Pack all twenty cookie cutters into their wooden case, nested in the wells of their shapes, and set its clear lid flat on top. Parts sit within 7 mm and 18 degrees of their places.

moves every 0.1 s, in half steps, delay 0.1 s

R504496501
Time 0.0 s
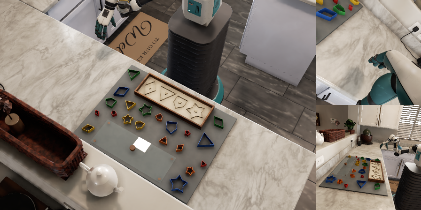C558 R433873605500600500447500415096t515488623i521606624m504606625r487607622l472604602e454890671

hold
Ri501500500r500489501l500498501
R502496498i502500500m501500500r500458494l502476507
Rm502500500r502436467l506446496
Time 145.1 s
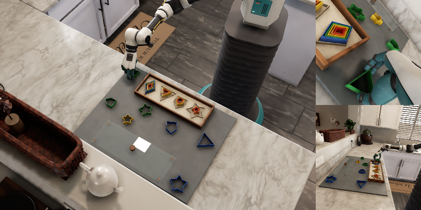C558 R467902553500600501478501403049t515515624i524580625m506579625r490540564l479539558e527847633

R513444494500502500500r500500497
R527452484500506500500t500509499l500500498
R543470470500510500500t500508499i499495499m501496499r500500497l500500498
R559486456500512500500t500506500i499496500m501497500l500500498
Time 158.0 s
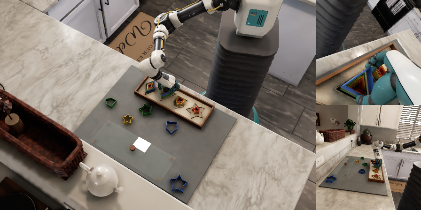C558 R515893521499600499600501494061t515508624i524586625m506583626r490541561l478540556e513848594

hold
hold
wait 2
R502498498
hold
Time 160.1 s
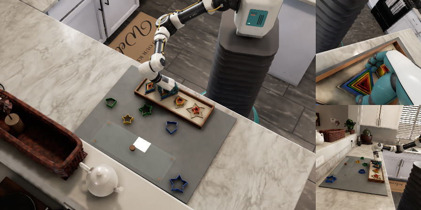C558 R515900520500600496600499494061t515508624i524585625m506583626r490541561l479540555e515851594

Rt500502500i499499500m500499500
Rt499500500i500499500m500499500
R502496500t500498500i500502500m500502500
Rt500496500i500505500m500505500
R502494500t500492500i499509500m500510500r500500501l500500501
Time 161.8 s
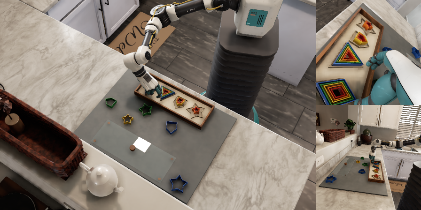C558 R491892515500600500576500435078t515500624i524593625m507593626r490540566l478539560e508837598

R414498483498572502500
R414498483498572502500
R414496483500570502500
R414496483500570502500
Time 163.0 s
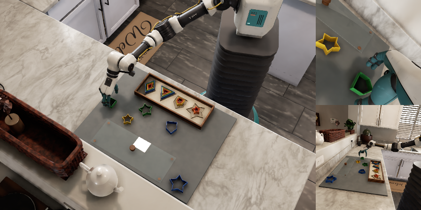C558 R440896506501600499451500413078t515500624i524593625m507593626r490540566l478539560e513844580

R500508498502504502500
hold
R506496503500500502500
hold
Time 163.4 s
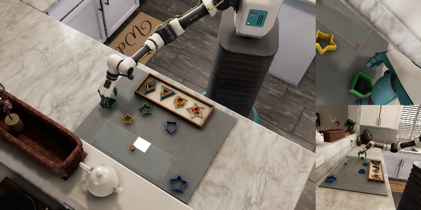C558 R439898505500600500448500415078t515500624i524593625m507593626r490540566l478539560e514845575

hold
R506508503t500512500i500488500m500489500
R506520503m500488500
R506520503t500511500i500495500m500489500
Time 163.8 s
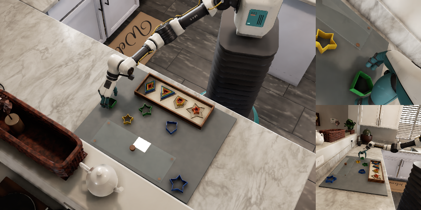C558 R439900505500600500448500415067t515506625i524587625m507588626r490540566l478539560e514846576

R506510501t500504500i500498500m500498499
Rt500502500i500498500m500498500
Rm500498499
Rt500499500i500499500m499500500
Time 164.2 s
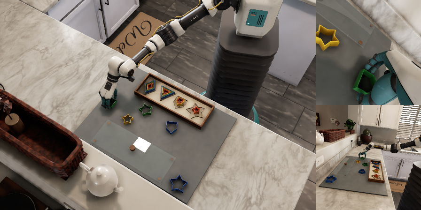C558 R440902505500600500448500415055t515513624i524582625m507582625r490540566l478539560e515847575

Rt500504500i500498500m500498500l501500499
Rt500501500i500499500m500500501l501500500
hold
Rt500498500
R506494503t500499500m500500499
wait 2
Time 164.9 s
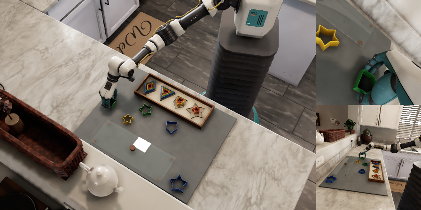C558 R440902505500600500448500415052t515514624i524580625m506580626r490540566l479539559e515847575

R504494503
hold
hold
Rt500505500i500495500m500496500
R504498503
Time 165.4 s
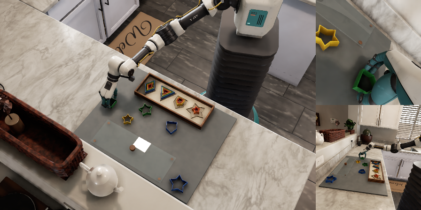C558 R440902506500600500448500415051t515514624i524580625m506580625r490540566l479539559e515847576

R504496503t500505500m500496500
Rt500502500i500499500m500500501
Rt500507499i499498500m500498500r500500498l500500499
R504492501t501511498i499495499m500496499r500500497l500500497
R506472501t501511498l501500497
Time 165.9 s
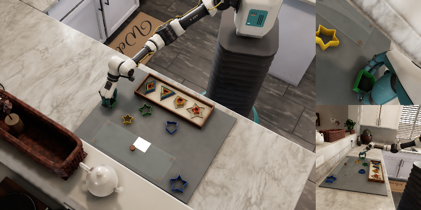C558 R440902506500600500448500415045t515517624i524577626m506577625r490540565l479539559e515847576

R508448501t501511498i500493499m500494498r500500497
R516442504500494500500r500500497l501501497
R530450504500486500500
R554468504500474500500r500500497
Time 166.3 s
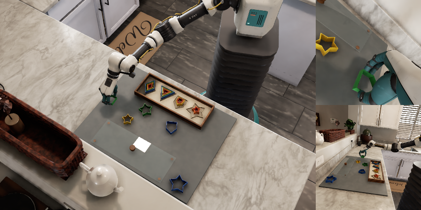C558 R441894506500600500450500413044t515518624i524576625m507576625r490540561l479540555e513845580

R578486504500464500500t501512498r500501497l500500498
R597496502500456500500
R609496502500450498500
R615496503500446498500r500501498l500501498
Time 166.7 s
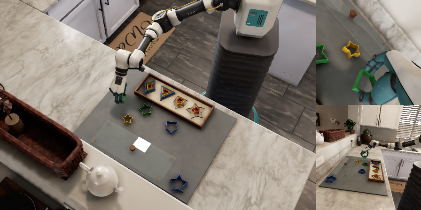C558 R457891506499600500475500403044t515518624i524576625m507576625r490541558l479540553e510842593

R615498503498446498500
R613498503498448498500
R613496501500448498500r499501499l500501499
R613496501500446500500
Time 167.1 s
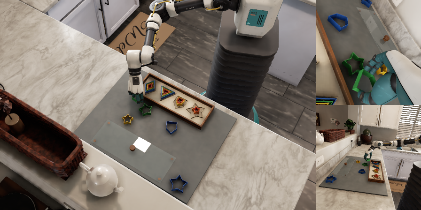C558 R481891507499600500512500401044t515518624i524576625m507576625r490542557l479541551e506833604

R611498503500446498500
R613496503500446498500
R611496501500448498500
R613496499500446500500
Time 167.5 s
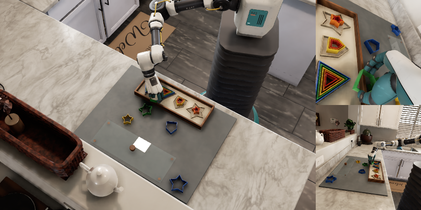C558 R500891507499600500544500410044t515518624i524576625m507576625r490542556l478542551e506832605

R611498499500448500500
R601498499500452500500
R587500501500460498500
R565504500500470498500
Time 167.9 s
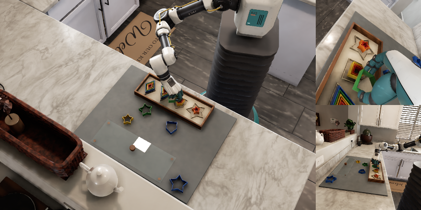C558 R523891508499600500574501432044t515518624i524576625m507576625r490542556l478542551e513846601

R544508501500480498500
R522506499500490500500
hold
hold
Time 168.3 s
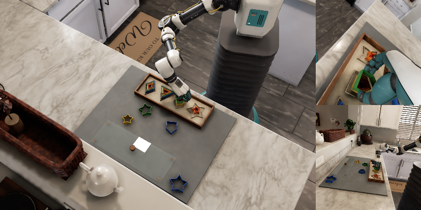C558 R533893508500600500584500445044t515518624i524576625m507576625r490542556l478542551e519855597

hold
R502496500
hold
R502500498502502500500
R503504494504504501500
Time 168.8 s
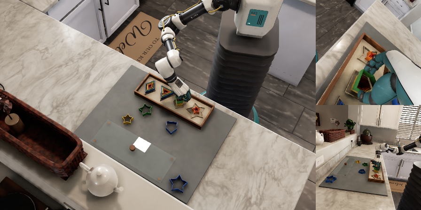C558 R532893508500600500584500445044t515518624i524576625m507576625r490542556l478542551e519855597

R503508494
R500510498
R502514502
R502516502
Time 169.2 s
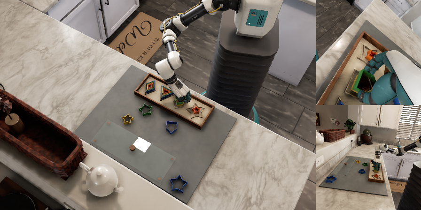C558 R532895507500600501583501444044t515518624i524576625m507576625r490542556l478542551e521858595

R504518501
R502518498
R502512498
hold
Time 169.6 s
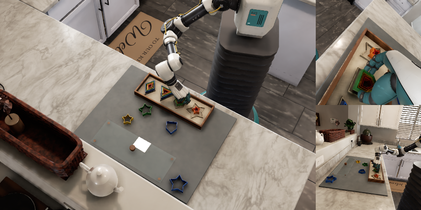C558 R532899507500600501583501444044t515518624i524576625m507576625r490542556l478542551e523860595

R502498500
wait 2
R502496500
Rt501509499i499495499m499496499r500501500
Rt500503500i500498500m500499500r500501500
R502496498t500499500i500501500m500501500r500499500
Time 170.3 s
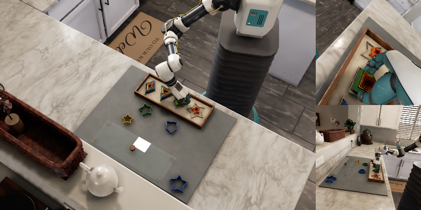C558 R532900507500600501583501444044t515518624i524576625m507576625r490542556l478542551e523861595

R502494498t500497500i500503500m500503500r500499500
R502490500t500495500i500505500m500505500
R502476500t500485500i500515500m500514500r500499504l500499503
R502464498t500487500i500513500m500512500
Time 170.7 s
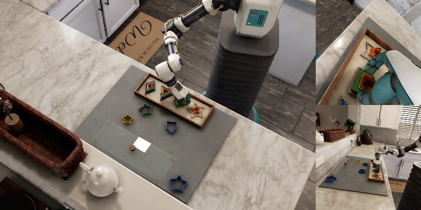C558 R532899507500600501583501444048t515515624i524578625m506578625r490542556l478542551e523860595

R500464488498508500500t500491500i500508500m500508500r500499507l501498506
R493474477498520500500t500498500i500502500r500499505l500499503
R486486455498536500500r500500504
R481492438498548500500r500500502l500500502
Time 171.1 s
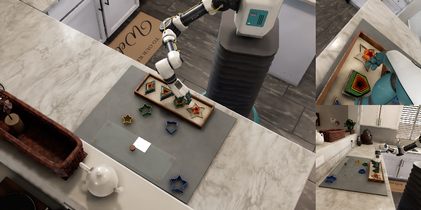C558 R532893505500600500579501438074t515502624i524591625m506591625r490540563l478540556e520858595

R477496422500560500500r500500502
R473498409500568502500
R472498405500572502500l501500502
R472498407500574502500
